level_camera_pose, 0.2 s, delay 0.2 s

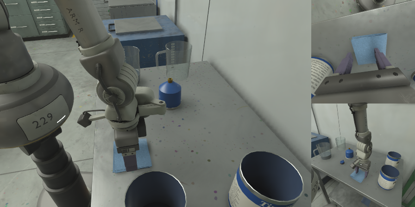R -79 430 336, -1 100 3, -19 -3 98, 65. Camera 465, -2 61 79, 100 3 0
R480608334499600503481497598065

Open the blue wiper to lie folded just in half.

R480609334499600503481497598065
